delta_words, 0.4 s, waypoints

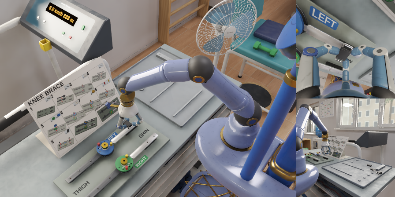R -80 1070 862, 0 100 -1, 66 1 76, 29, tips 0 -24 132, 18 11 131, -18 11 132. Base. Camera 1138, 1 72 69, 100 -1 0

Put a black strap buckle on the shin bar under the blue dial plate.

R right 1 down 11 close 15t500506497i500496499m501495499 B500500500
